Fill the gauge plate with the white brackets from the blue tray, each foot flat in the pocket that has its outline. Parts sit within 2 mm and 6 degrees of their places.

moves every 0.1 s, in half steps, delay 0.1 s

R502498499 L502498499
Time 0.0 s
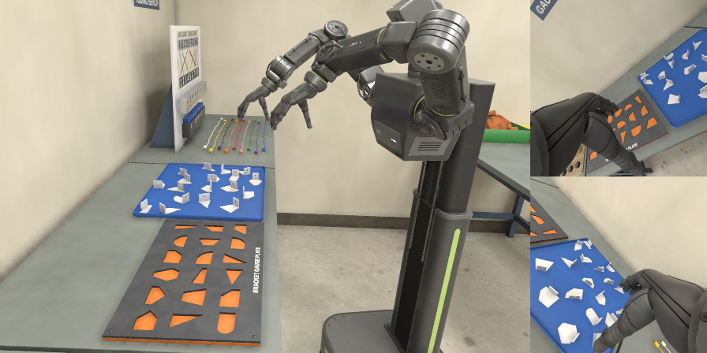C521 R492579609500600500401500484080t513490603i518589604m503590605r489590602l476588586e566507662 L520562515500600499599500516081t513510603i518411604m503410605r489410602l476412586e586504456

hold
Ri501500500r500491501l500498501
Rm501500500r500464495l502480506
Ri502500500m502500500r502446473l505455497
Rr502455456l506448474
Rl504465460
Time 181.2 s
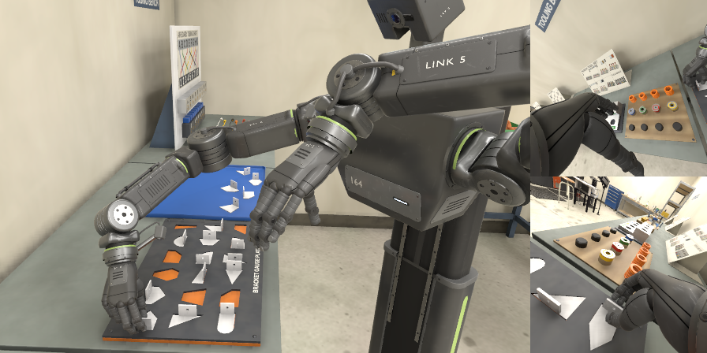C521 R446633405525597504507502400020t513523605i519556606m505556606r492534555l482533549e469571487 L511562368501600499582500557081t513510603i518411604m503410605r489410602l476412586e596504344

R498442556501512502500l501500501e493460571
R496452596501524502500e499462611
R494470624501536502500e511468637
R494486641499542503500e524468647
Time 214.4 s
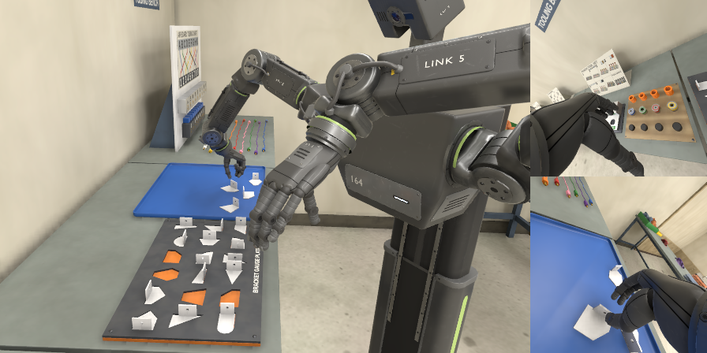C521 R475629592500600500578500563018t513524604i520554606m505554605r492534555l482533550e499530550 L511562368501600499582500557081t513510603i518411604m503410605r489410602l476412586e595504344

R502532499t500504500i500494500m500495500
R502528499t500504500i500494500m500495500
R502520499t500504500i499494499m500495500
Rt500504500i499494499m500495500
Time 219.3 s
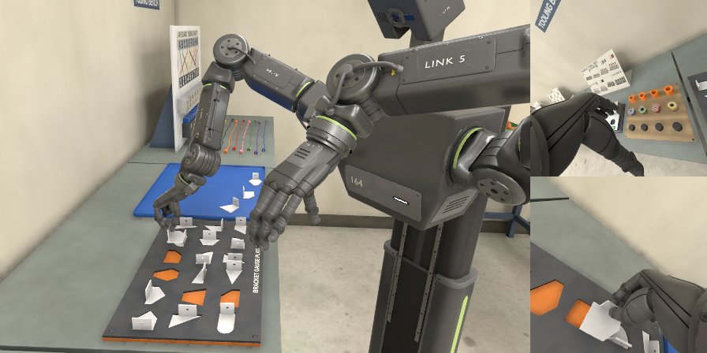C521 R443624473507600495401507508000t512532604i520542605m505544605r491536547l482535543e478522520 L511562368501600499582500557081t513510603i518411604m503410605r489410602l476412586e595504344

R498534488
hold
R503506501
hold
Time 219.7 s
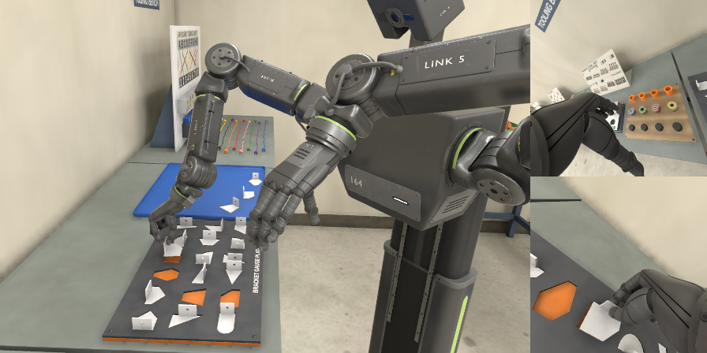C521 R442629471507600495400507505000t512532604i520542605m505544605r491536547l482535543e476526518 L511562368501600499582500557081t513510603i518411604m503410605r489410602l476412586e595504344

hold
hold
hold
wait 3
R501502502497504499500
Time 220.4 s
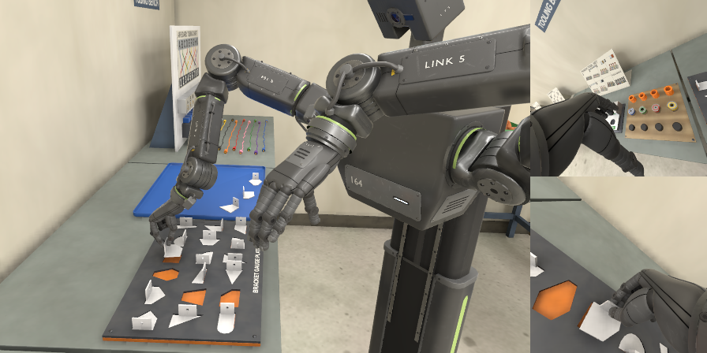C521 R442630471506600495400507506000t512532604i520542605m505544605r491536547l482535543e476526518 L511562368501600499582500557081t513510603i518411604m503410605r489410602l476412586e595504344

R499506503496510500500
R499510503494510500500
R501512502
R502514499e493510492
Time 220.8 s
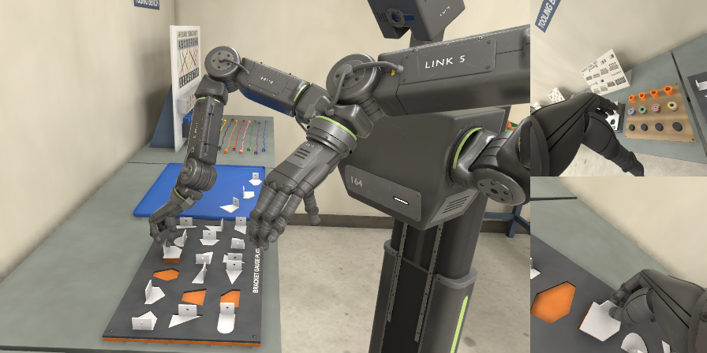C521 R442631471506599492401507510000t512532604i520542605m505544605r491536547l482535543e476528519 L511562368501600499582500557081t513510603i518411604m503410605r489410602l476412586e595504344

R502514499
R501510502
R498504505
R498502505503500501500
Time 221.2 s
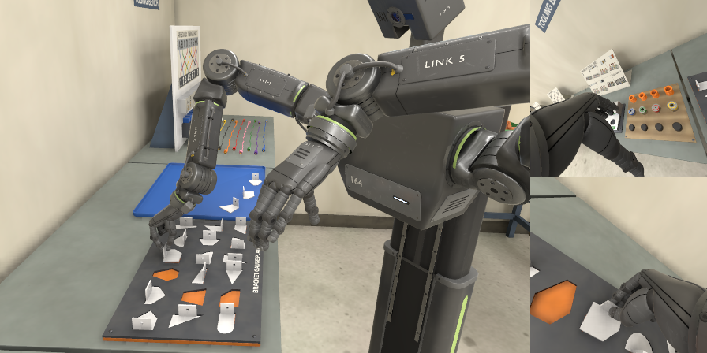C521 R441633471506599491401507510000t512532604i520542605m505544605r491536547l482535543e475529518 L511562368501600499582500557081t513510603i518411604m503410605r489410602l476412586e595504344

R501500502504500505500
R504500499507500506500
R506502498507500506500
R507502497507500506500t503511496i498493497m500496499
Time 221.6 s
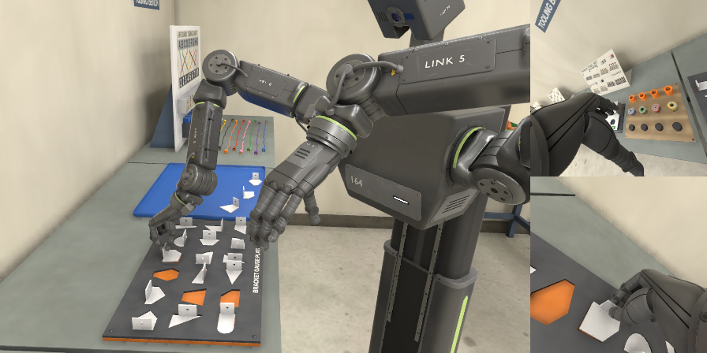C521 R441634471504600494401504510000t512532604i520542605m505544605r491536547l482535543e474530517 L511562368501600499582500557081t513510603i518411604m503410605r489410602l476412586e595504344

R507504497
R507504497504500505500
hold
R504500499501500502500
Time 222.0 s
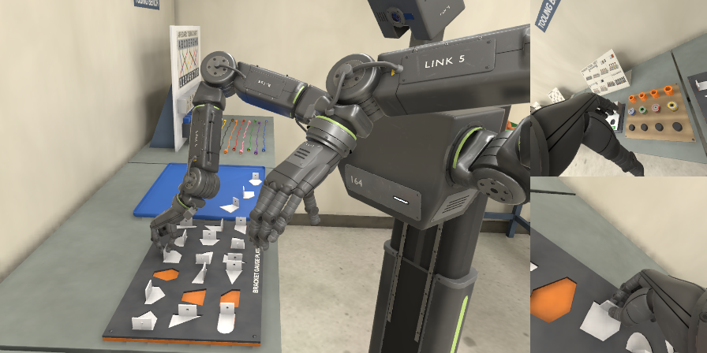C521 R442634471501600497401501510000t513532604i520542605m506544605r491536547l482535543e473531515 L511562368501600499582500557081t513510603i518411604m503410605r489410602l476412586e595504344

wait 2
Rt501506498i499496498m499498499
Rt501500500i500500501m500499500
Rt500499500i500501500m500501500
Rt500498500i500502500m500502500
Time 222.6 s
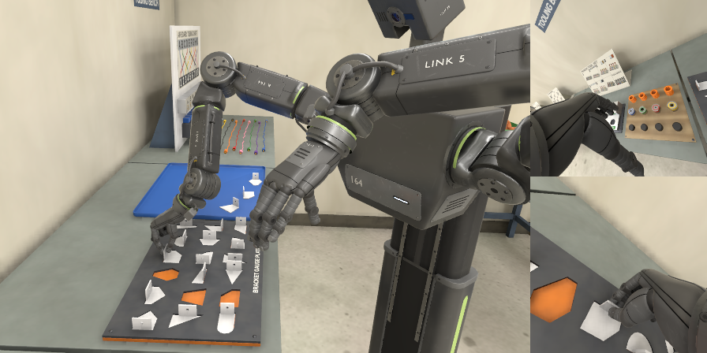C521 R442635471501600496401501510001t513531604i520544606m506545606r491536547l482535543e473531515 L511562368501600499582500557081t513510603i518411604m503410605r489410602l476412586e595504344

Rt500498500i500502499m500503500
Rt500497500i501506500m500503500
Rt500492500i501514499m500510500r500500502l500499503
Ri500516499r500499503
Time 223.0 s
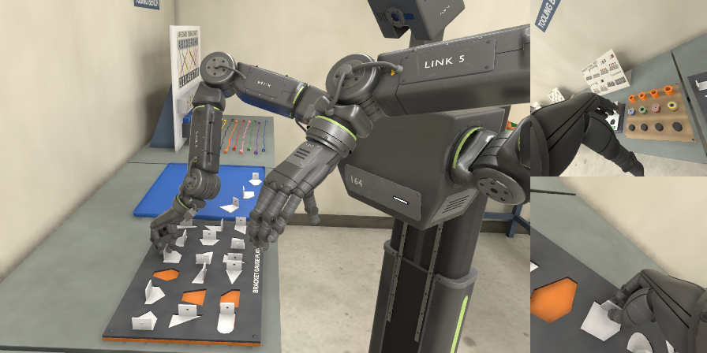C521 R442635471501600496401501510008t512527604i520547606m506549605r491536547l481535543e473531515 L511562368501600499582500557081t513510603i518411604m503410605r489410602l476412586e595504344

Rt500496500i500509499r500498506l501498505
Rm500502500l500500503
Ri500498500r500500503
Rr500500502l500500501
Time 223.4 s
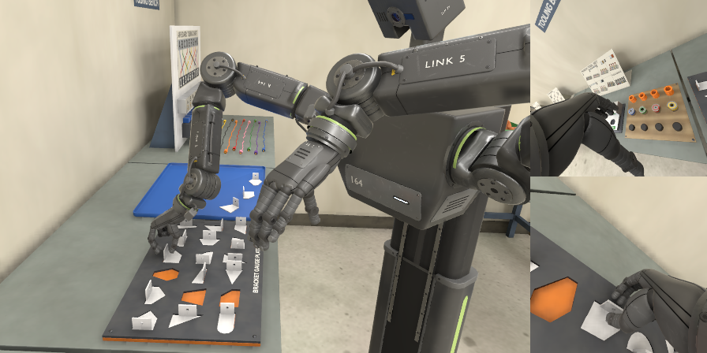C521 R442635471501600496401501510020t512523604i520557605m506556605r491534553l481534548e473531515 L511562368501600499582500557081t513510603i518411604m503410605r489410602l476412586e595504344

R503486501
R501464504r500500502l501500501
R493448520502500499500l501500501
R479442551e533456543
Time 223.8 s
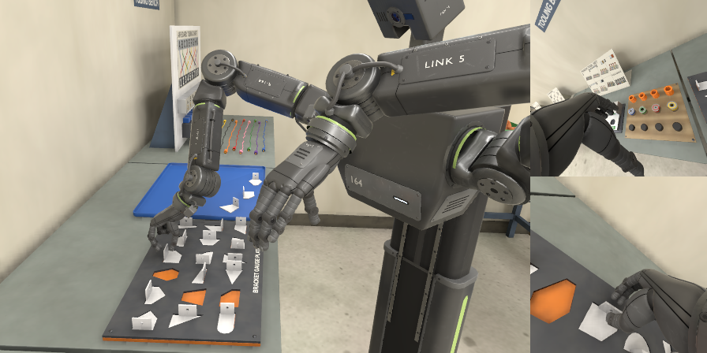C521 R442631471501600497401501510020t512523604i520556605m506556605r491534555l482534549e475528518 L511562368501600499582500557081t513510603i518411604m503410605r489410602l476412586e595504344

R463454584504498500500e540460555
R454472609506496500500l500499501e541472557
R452488627509496501500e538482554
R453494635511496500500e535484547
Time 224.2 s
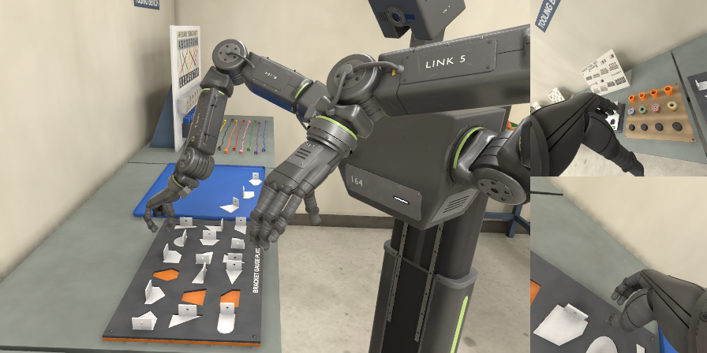C521 R435625487501600499400502509020t512523604i520556605m506556605r491534555l482533550e482523527 L511562368501600499582500557081t513510603i518411604m503410605r489410602l476412586e595504344

R461498641511496500500e532486539
R468498642511494500500e532486535
R482498644511494502500e532488535
R493498646511496502500
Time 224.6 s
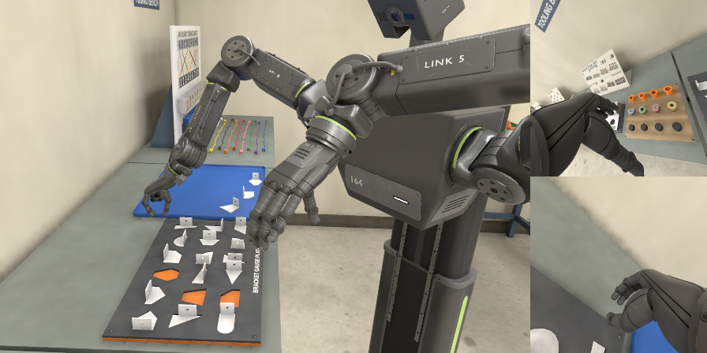C521 R429625509501600504400501506020t512523604i520556605m506556605r491534555l482533550e487521534 L511562368501600499582500557081t513510603i518411604m503410605r489410602l476412586e595504344

R508498647511496502500
R525498645511496500500
R540498641511496500500
R557498634511496500500
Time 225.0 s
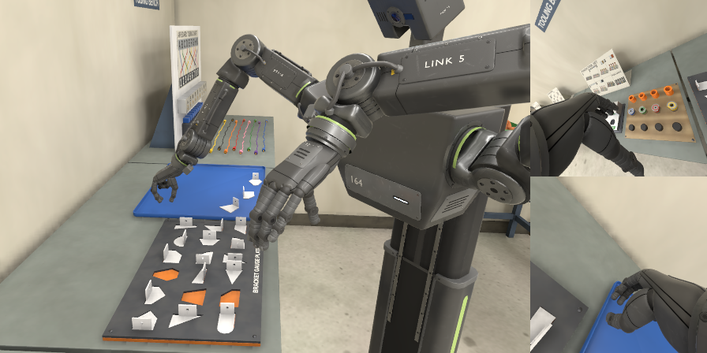C521 R431625533500600510400500503020t512523604i520556605m506556605r491534555l482533550e495520542 L511562368501600499582500557081t513510603i518411604m503410605r489410602l476412586e595504344

R573498626511496500500
R588500619511496500500
R601500609511494500500
R612500599511494500500
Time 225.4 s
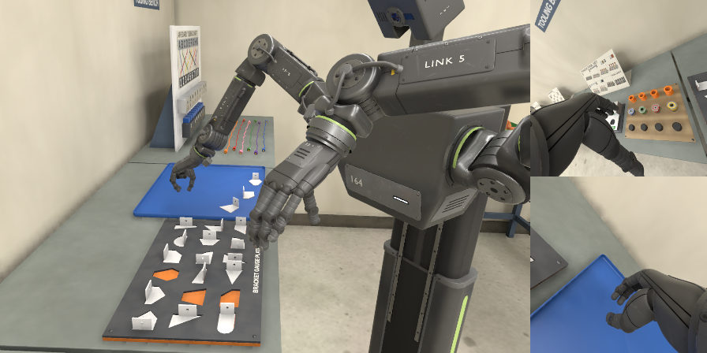C521 R442625552499599515400499500020t512523604i520556605m506556605r491534555l482533550e507519551 L511562368501600499582500557081t513510603i518411604m503410605r489410602l476412586e595504344

R620500591511496500500
R627500582511496500500e607496539
R631500575511496500500e613496532
R634500567510496498500e621500527
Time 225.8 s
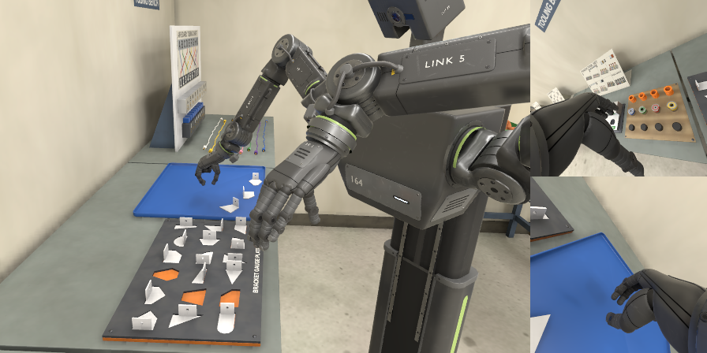C521 R459625565498598520400498497020t512523604i520556605m506556605r491534555l482533550e521519557 L511562368501600499582500557081t513510603i518411604m503410605r489410602l476412586e595504344

R630500556508496499500e626504521
R622500546506496500500
R599508535
R571522523504498499500
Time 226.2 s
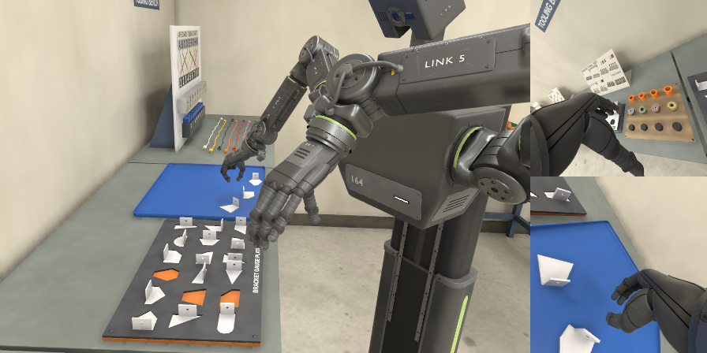C521 R480625575497597525400498495020t512523604i520556605m506556605r491534555l482533550e545520562 L511562368501600499582500557081t513510603i518411604m503410605r489410602l476412586e595504344

R541526512
R519520506
hold
hold
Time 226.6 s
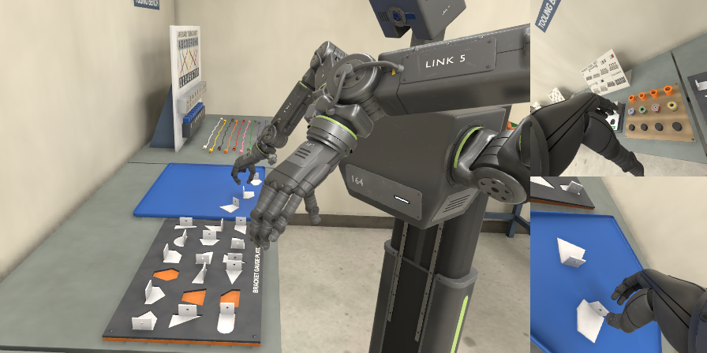C521 R485628577497597526400499494020t512523604i520556605m506556605r491534555l482533550e549523563 L511562368501600499582500557081t513510603i518411604m503410605r489410602l476412586e595504344

hold
R504498499
R504500499t500501500i500498500m500497500
R502510499t500504500i500496500m500495500
R502522499i500496500m500495500
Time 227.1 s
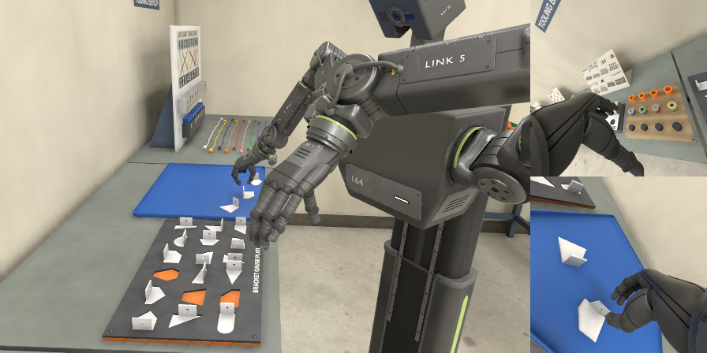C521 R485629577498597526400499494017t513524604i520554605m506554605r491534555l482533550e549524563 L511562368501600499582500557081t513510603i518411604m503410605r489410602l476412586e595504344

R502530499i500495500m500495500
R502532499t500503500i500495500m500495500
R502526499t500503500i500495500m500495500
R501520497i500495500m500494500
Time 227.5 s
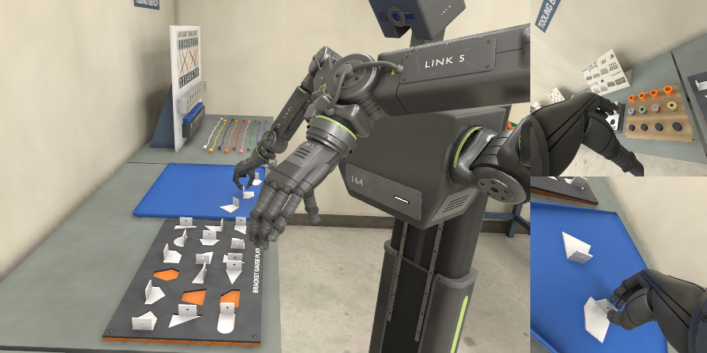C521 R485634577498597526400499494007t513528604i520548605m506548606r491534555l482533550e548528564 L511562368501600499582500557081t513510603i518411604m503410605r489410602l476412586e595504344

Rt500503501i500495500m500494500
Rt500503501i500495500
Rt500504500m500499499
Ri499499499m499497498
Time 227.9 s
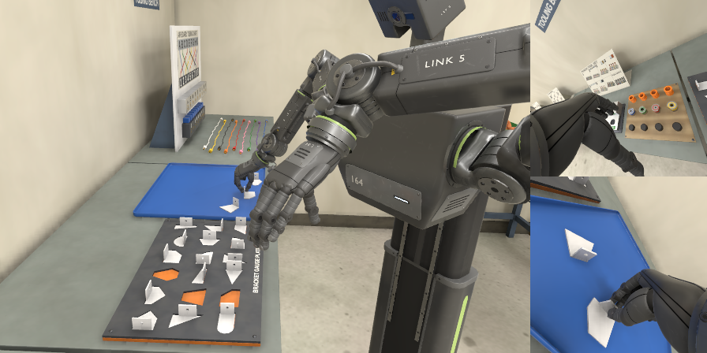C521 R485635577498597526400499494001t513530605i520544606m506543606r491534555l482533550e548529565 L511562368501600499582500557081t513510603i518411604m503410605r489410602l476412586e595504344

Rt501508496i498497498m499495497r500500499l501500499
R502496499t501513495i498495498m499492497r500500497l501500498
R502476499t502513495i499494498
R500452496m499493497l501500498
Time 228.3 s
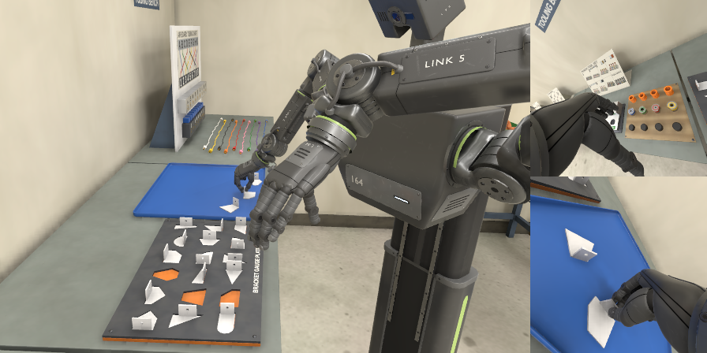C521 R485635577498597526400499494000t513531604i520543605m505542605r491534553l482533548e548529565 L511562368501600499582500557081t513510603i518411604m503410605r489410602l476412586e595504344

R495428476498494501500t501513495r500500498l501500498
R487418454500486500500r500500498
R480434435500472500500r500500498l500500498
R476460426500460500500
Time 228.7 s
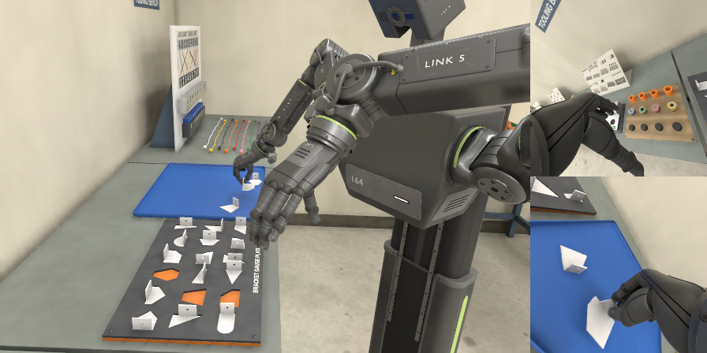C521 R484623571496597526401499488000t513531604i520543605m504542606r491534551l483533546e549519561 L511562368501600499582500557081t513510603i518411604m503410605r489410602l476412586e595504344

R474482420500452500500i498494497r500500498l500500498
R476494419500448500500
R478498419500448500500
R480498418501448502500r500501498l500501499
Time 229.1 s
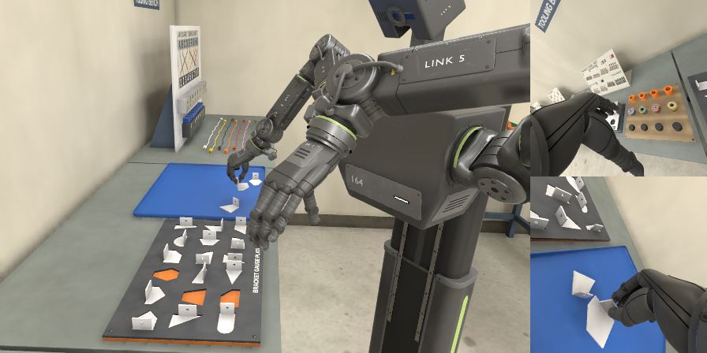C521 R479622559490597524407500462000t513531604i520543605m504542606r492534549l482533545e548519561 L511562368501600499582500557081t513510603i518411604m503410605r489410602l476412586e595504344

R482498417501448502500
R483498416500448500500
R485498414500446500500
R485498416500448500500t500513496r500501499l500501499
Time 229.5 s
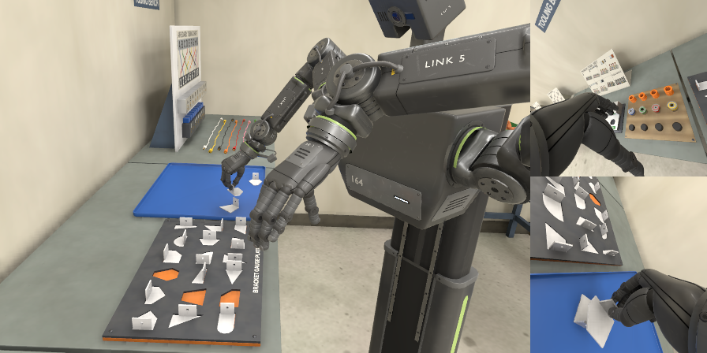C521 R476622545483596521422500437000t513531604i520543605m504542606r492535548l482534544e546522562 L511562368501600499582500557081t513510603i518411604m503410605r489410602l476412586e595504344

R488498417500448500500
R490498416500448500500e473522508
R492498416501448502500e471524507
R493498415501448502500e466524506
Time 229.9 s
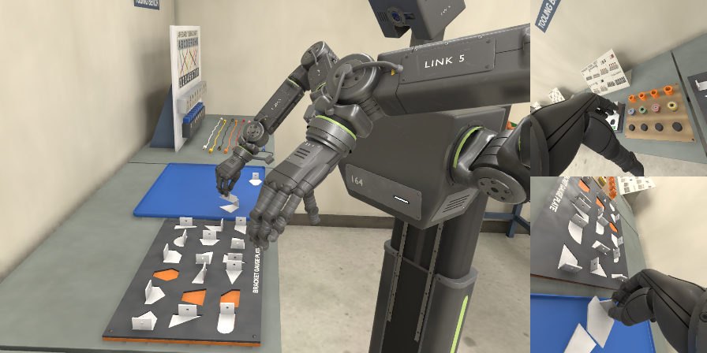C521 R473622532478596516443500418000t512531605i520543605m504542606r492536547l482535543e542525563 L511562368501600499582500557081t513510603i518411604m503410605r489410602l476412586e595504344

R495498414501448502500e461522504
R498498415502448499500e456522502
R498498415502448499500e454522502
R500498415500448500500e451524501
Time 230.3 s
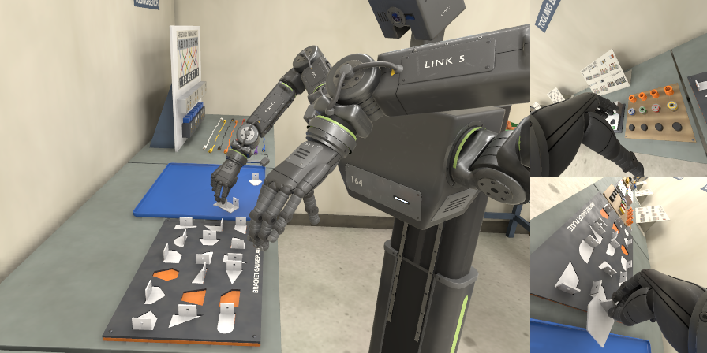C521 R472622518474596510469501405000t512531605i520543605m504542606r492536547l482535543e535528564 L511562368501600499582500557081t513510603i518411604m503410605r489410602l476412586e595504344

R502498416501448502500t500513495i498495498r500501500l500501500
R504498415501448502500
R507498416501448502500
R509498415500448500500
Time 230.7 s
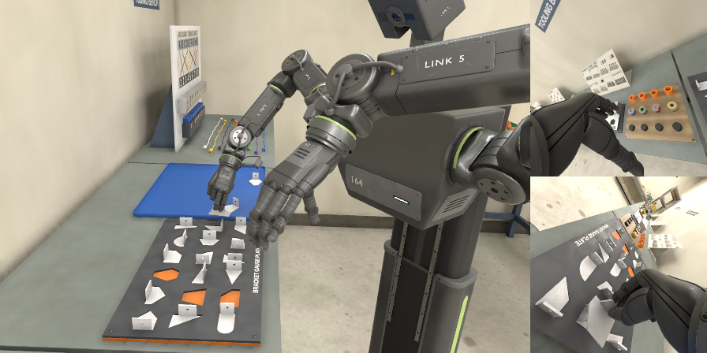C521 R472622504472596502498502400000t512532604i519543605m504542606r492536547l481535543e526531563 L511562368501600499582500557081t513510603i518411604m503410605r489410602l476412586e595504344

R509498415500448500500
R511498415501448502500
R513498416501448502500
R515496415499448503500
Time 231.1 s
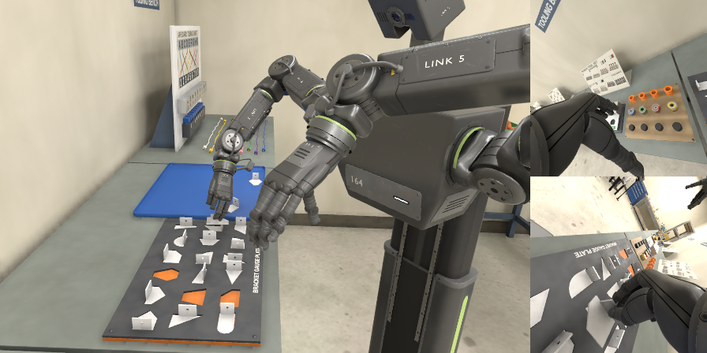C521 R473622490472596495526502404000t512532604i519543605m504542606r492536547l481536543e516536561 L511562368501600499582500557081t513510603i518411604m503410605r489410602l476412586e595504344

R516498417498448501500
R518498416498448501500t499513495i499494498
R518498416501448502500
R520498418501448502500
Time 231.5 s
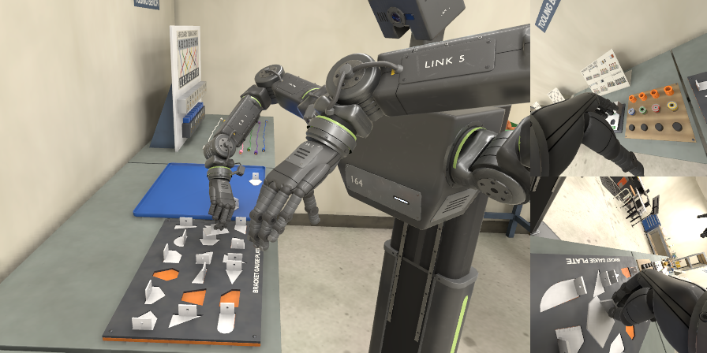C521 R476622477474596487553502415000t512532604i519543605m504542606r492536547l481536543e505543557 L511562368501600499582500557081t513510603i518411604m503410605r489410602l476412586e595504344

R520498418501448502500
R523498419499448503500
R525496418498448501500
R527496419499448503500
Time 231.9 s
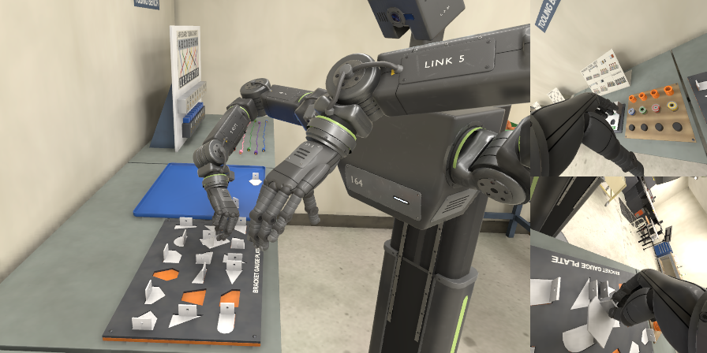C521 R479622464478595480575503434000t512531604i519543605m504542606r492536547l481536543e495553550 L511562368501600499582500557081t513510603i518411604m503410605r489410602l476412586e595504344

R529498418499448503500
R529498418499448503500e437556423
R532498420499448503500e438550416
R532498421501448502500e441544411
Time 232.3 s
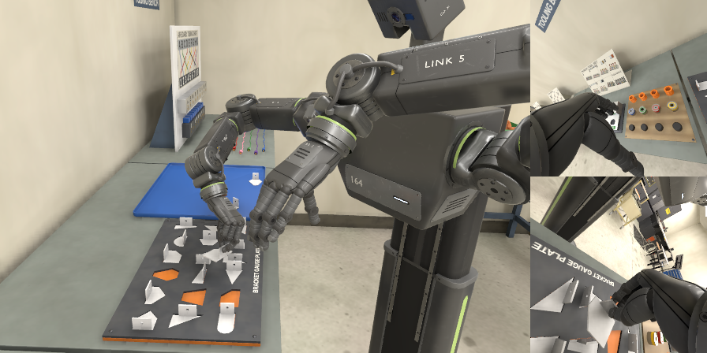C521 R483622450484595474591503458000t512531604i519543605m504542606r492536547l481536543e485562539 L511562368501600499582500557081t513510603i518411604m503410605r489410602l476412586e595504344

R532498421501448502500
R534500421498450501500
R535512423498456501500
R533526430498466501500
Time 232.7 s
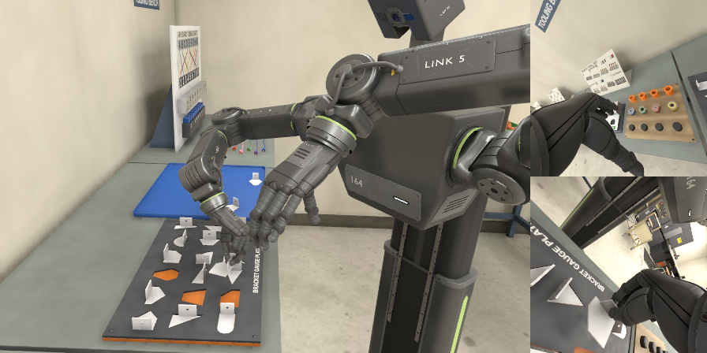C521 R488622438492595470599504485000t512531604i519543605m504542606r492536547l481536543e477569524 L511562368501600499582500557081t513510603i518411604m503410605r489410602l476412586e595504344

R526538450501478502500
R517544472
R509534490
hold
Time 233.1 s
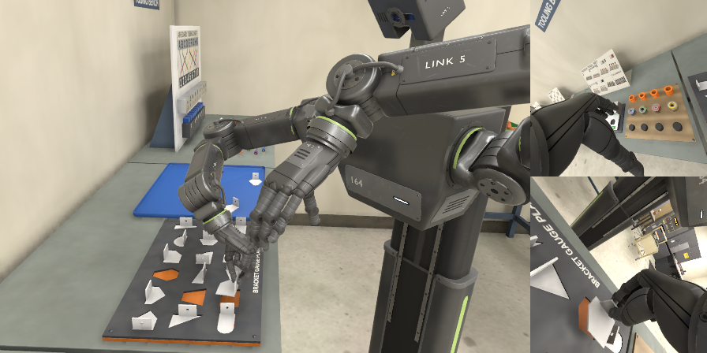C521 R492629431494595470600504494000t512531604i519543605m504542606r492536547l481536543e475574516 L511562368501600499582500557081t513510603i518411604m503410605r489410602l476412586e595504344

hold
hold
hold
hold
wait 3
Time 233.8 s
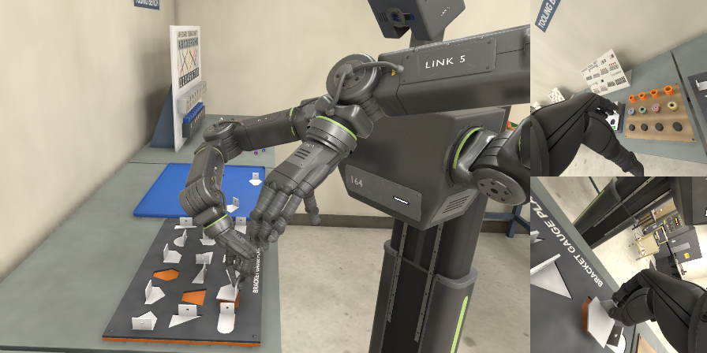C521 R492630431494595470600504494000t512531604i519543605m504542606r492536547l481536543e475575515 L511562368501600499582500557081t513510603i518411604m503410605r489410602l476412586e595504344

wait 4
R500500500
hold
hold
R503498501t498513495
hold
hold
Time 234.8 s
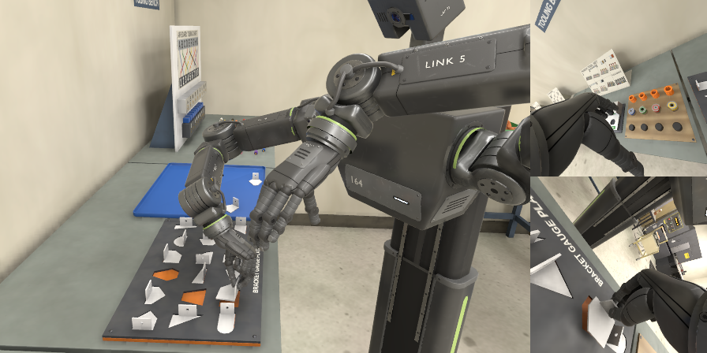C521 R491630431494595470600504494000t511531604i519543605m504542606r492536547l481536543e475575515 L511562368501600499582500557081t513510603i518411604m503410605r489410602l476412586e595504344

hold
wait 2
R503504503498488501500
R504508505496478501500
R506512504497478503500
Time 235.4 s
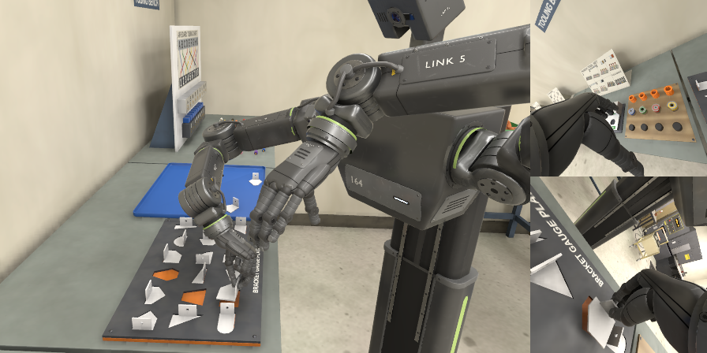C521 R492630431495595469600505499000t511531604i519543605m504542606r492536547l481536543e475575515 L511562368501600499582500557081t513510603i518411604m503410605r489410602l476412586e595504344

R504514505499484503500
R503516503
R503514503
R506510504
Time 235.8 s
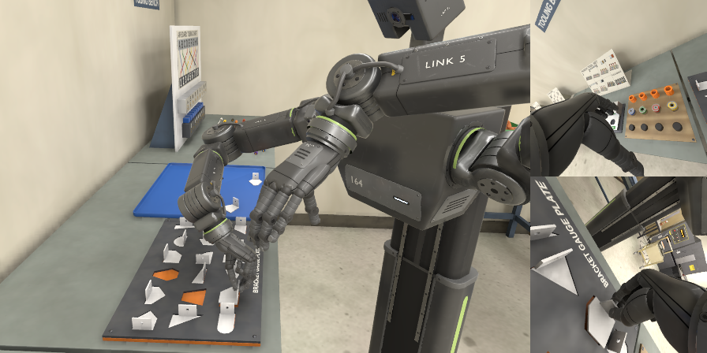C521 R492633432497595468600506506000t511531604i519543605m504542606r492536547l481536543e475576514 L511562368501600499582500557081t513510603i518411604m503410605r489410602l476412586e595504344

R506506504
R506502504501500497500
R503500501505500496500
R502500499506500493500
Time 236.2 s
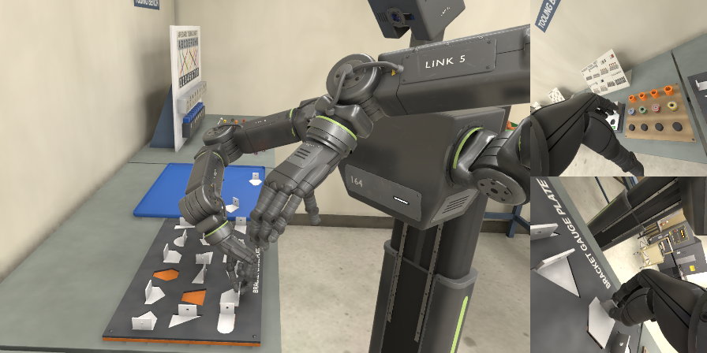C521 R492634432498595469600504506000t511531604i519543605m504542606r492536547l481536543e475576514 L511562368501600499582500557081t513510603i518411604m503410605r489410602l476412586e595504344

R499502498506500493500
R499504496506500493500e494498485
R497504497505500496500
hold
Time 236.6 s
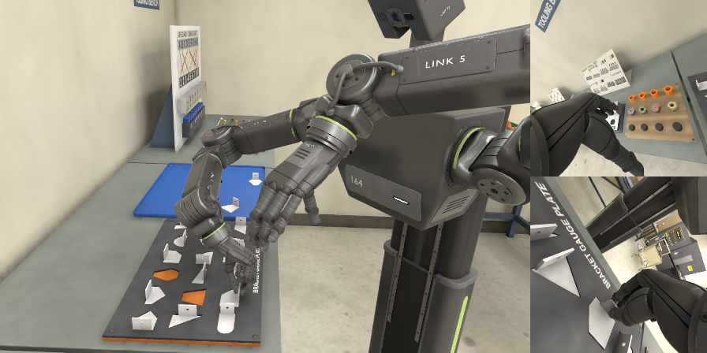C521 R492634432501596472600501506000t511531604i519543605m504542606r492536547l481536543e474577512 L511562368501600499582500557081t513510603i518411604m503410605r489410602l476412586e595504344

R497500499502500499500
R500500500
hold
hold
Rt500507498i500497499m500497498
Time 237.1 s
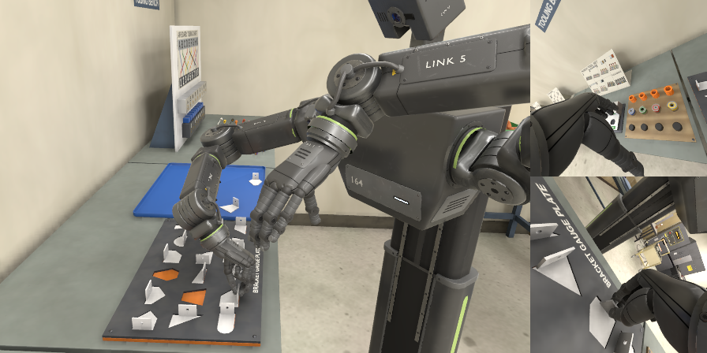C521 R492634432502596473600500506001t512530605i520544606m504543606r492536547l481536543e474576511 L511562368501600499582500557081t513510603i518411604m503410605r489410602l476412586e595504344

Rt501500500i500499500m500499500
Rt500499500i500501500m500501500
Rt500498500i500502500m500502500
Rt499498500i500502500m500502500
Rt499497500i500503500m500503500
Rt500492500i500510500m500511500r500498502l501498502
Rt501493500i500510500r500499503l500499502
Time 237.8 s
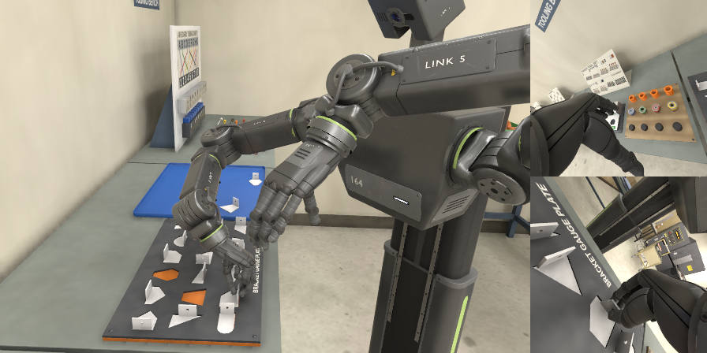C521 R492635432502596473600500506008t511527605i520548605m504547606r492536548l482535543e474576511 L511562368501600499582500557081t513510603i518411604m503410605r489410602l476412586e595504344

Rt501496500r500498506l500499503
Rt501499500l500499502
Rm501501500r500500503l501498503
Rr500500502l501499503
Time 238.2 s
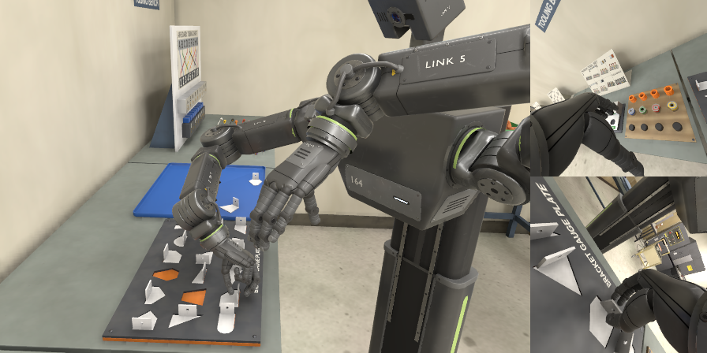C521 R492635432502596473600500506020t512522605i520556606m505555606r492534553l482533547e474576511 L511562368501600499582500557081t513510603i518411604m503410605r489410602l476412586e595504344

Rr500500502l501499502
hold
R503490501l500500501e495488498
R503472501l500500501e490474497
R503448501e487460501
